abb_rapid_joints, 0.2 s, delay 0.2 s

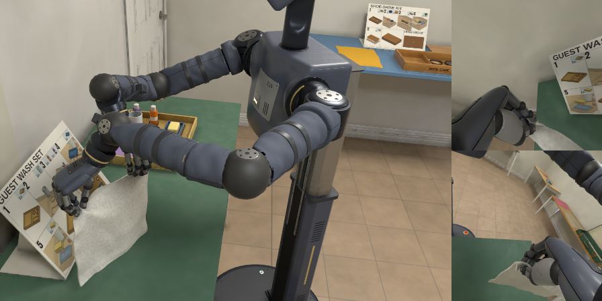R joints 67 10 -54 80 91 -94 -54, 489 48 313, 0 0 -100, -47 88 0, 2, tips 17 49 123, 21 65 125, 4 66 125, -12 63 122, -28 63 110. L joints 92 36 -93 89 -121 70 -116, 658 164 313, 0 0 -100, -100 -8 0, 0, tips 14 -31 124, 24 -44 123, 4 -45 125, -12 -47 122, -28 -49 109. Torso joints 830. Base. Camera 625 977 975, -32 -78 -54, -94 34 6
T_ROB_R: MoveAbsJ [66.7,9.7,-54.0,79.6,91.5,-94.2,-54.1], vmax, fine, tool0;
T_ROB_R: g_MoveTo 1.7;
T_ROB_R: Set_thumb [17.2,48.9,122.6];
T_ROB_R: Set_index [21.4,64.7,125.3];
T_ROB_R: Set_middle [3.5,66.4,124.6];
T_ROB_R: Set_ring [-12.3,62.9,121.9];
T_ROB_R: Set_little [-28.0,62.9,109.7];
T_ROB_L: MoveAbsJ [91.5,36.2,-92.6,88.7,-121.1,69.6,-116.3], vmax, fine, tool0;
T_ROB_L: g_MoveTo 0.0;
T_ROB_L: Set_thumb [13.9,-31.2,124.2];
T_ROB_L: Set_index [24.3,-43.7,123.4];
T_ROB_L: Set_middle [4.4,-45.2,124.7];
T_ROB_L: Set_ring [-12.4,-47.2,121.6];
T_ROB_L: Set_little [-27.8,-48.8,108.8];
Set_torso [830.0];
Set_base [0.0,0.0,0.0];

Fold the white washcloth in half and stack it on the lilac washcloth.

T_ROB_R: MoveAbsJ [66.3,10.4,-53.9,81.2,91.4,-94.1,-53.3], vmax, fine, tool0;
T_ROB_R: g_MoveTo 0.1;
T_ROB_R: Set_thumb [17.7,65.4,114.5];
T_ROB_R: Set_index [20.8,53.2,122.2];
T_ROB_R: Set_middle [3.7,62.8,123.5];
T_ROB_R: Set_ring [-12.1,61.6,121.5];
T_ROB_R: Set_little [-27.9,63.0,109.7];
T_ROB_L: MoveAbsJ [91.7,36.3,-92.7,89.4,-121.4,69.9,-116.1], vmax, fine, tool0;
T_ROB_L: Set_thumb [17.5,-55.4,115.5];
T_ROB_L: Set_index [19.1,-35.8,119.2];
T_ROB_L: Set_middle [4.8,-40.8,122.2];
T_ROB_L: Set_ring [-12.4,-47.7,121.5];
Set_base [-13.2,0.4,-3.4];
